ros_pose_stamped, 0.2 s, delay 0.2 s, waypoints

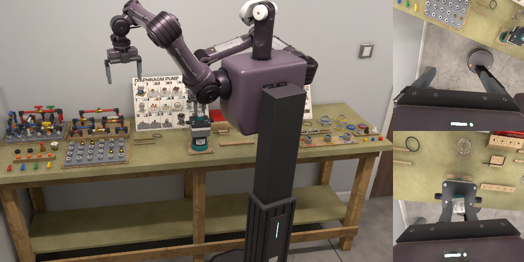R 444 74 211, 0 0 -100, -7 -100 0, 29. L 314 465 497, 0 0 -100, 0 -100 0, 110. Base. Camera -1123 806 1064, 80 -36 -49, -41 -91 0
right_pose: {position: {x: 0.4436, y: 0.0744, z: 0.2110}, orientation: {x: 0.999, y: -0.036, z: 0.001, w: 0.001}}
right_gripper: {position: 0.0288}
left_pose: {position: {x: 0.3143, y: 0.4653, z: 0.4972}, orientation: {x: 1.000, y: 0.000, z: -0.002, w: 0.001}}
left_gripper: {position: 0.1100}
base: {forward: 0.0000, left: 0.0000, turn_left: 0.000}

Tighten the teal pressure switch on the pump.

right_pose: {position: {x: 0.4400, y: 0.0760, z: 0.2110}, orientation: {x: 0.888, y: -0.459, z: 0.000, w: 0.002}}
right_gripper: {position: 0.0000}
left_pose: {position: {x: 0.3140, y: 0.4662, z: 0.4968}, orientation: {x: 1.000, y: 0.000, z: -0.001, w: 0.001}}
base: {forward: -0.0002, left: 0.0000, turn_left: 0.000}
